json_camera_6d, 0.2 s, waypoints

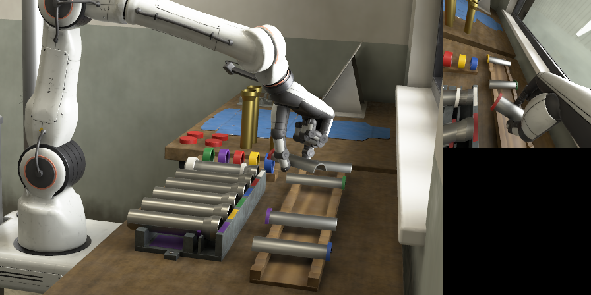R 164 28 1629, -2 97 25, 79 -14 60, 21, tips 21 36 176, 22 94 178, 9 64 89, -14 61 80, -32 59 72. Camera 495, 5 -97 -23
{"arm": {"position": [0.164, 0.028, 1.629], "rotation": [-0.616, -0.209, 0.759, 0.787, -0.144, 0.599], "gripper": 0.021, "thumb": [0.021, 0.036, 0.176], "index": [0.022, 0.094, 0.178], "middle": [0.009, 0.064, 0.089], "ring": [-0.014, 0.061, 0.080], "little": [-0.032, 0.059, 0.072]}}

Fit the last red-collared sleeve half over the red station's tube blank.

{"arm": {"position": [0.156, 0.023, 1.631], "rotation": [-0.508, -0.219, 0.833, 0.861, -0.111, 0.496], "gripper": 0.006, "thumb": [0.023, 0.051, 0.173], "index": [0.024, 0.081, 0.175], "middle": [0.009, 0.064, 0.090], "ring": [-0.015, 0.061, 0.080], "little": [-0.031, 0.059, 0.072]}}
